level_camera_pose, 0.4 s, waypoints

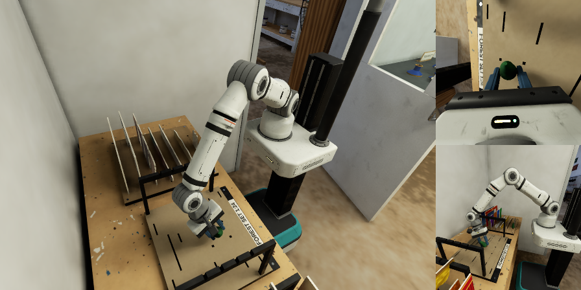R 38 747 445, 42 90 8, -70 38 -60, 36. Base. Camera 816, 4 63 77, 100 -6 0
R510687361542590508430538440036 B500500500

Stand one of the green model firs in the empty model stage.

R508689358548588492444523420000
